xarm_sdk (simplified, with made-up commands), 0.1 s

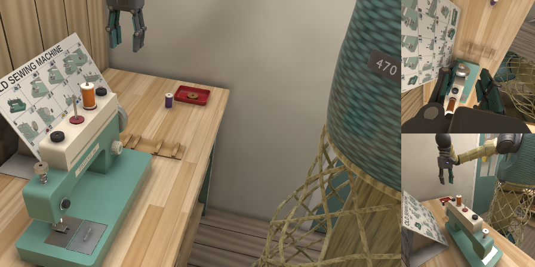R 377 -599 344, 1 1 -100, -77 64 0, 50. Base. Camera 634 264 694, -41 -70 -58, -89 45 9
arm.set_servo_cartesian([376.9, -599.5, 344.0, -179.8, 0.7, -129.8])
arm.set_gripper_position(377)
base.move(0.0, 0.0, 0.0)

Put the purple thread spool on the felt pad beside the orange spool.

arm.set_servo_cartesian([344.0, -629.1, 320.5, -179.8, 0.1, -129.8])
